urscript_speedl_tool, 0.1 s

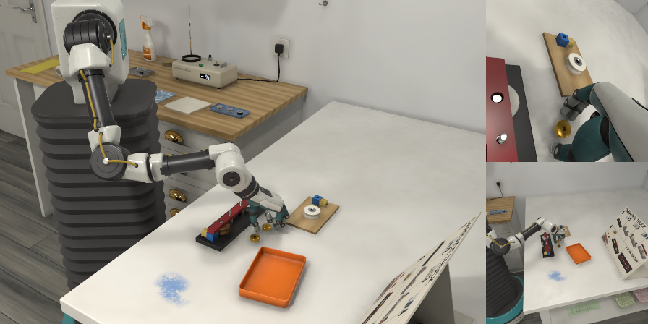R 70 810 1149, 0 100 0, 97 0 26, 39, tips 15 20 125, 24 74 125, 6 74 125, -10 41 66, -21 39 60. Base. Camera 825, 0 47 88, 100 -1 0

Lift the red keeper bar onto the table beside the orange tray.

speedl(in_tool([0.000, 0.000, -0.054, 0.00, 0.00, 0.00]), a=5)
rq_move(152)
set_thumb([0.000, 0.000, 0.000])
set_index([0.000, 0.000, 0.000])
set_middle([0.000, 0.000, 0.000])
set_ring([0.000, 0.000, 0.000])
set_little([0.000, 0.000, 0.000])
set_base([0.000, 0.000, 0.00])
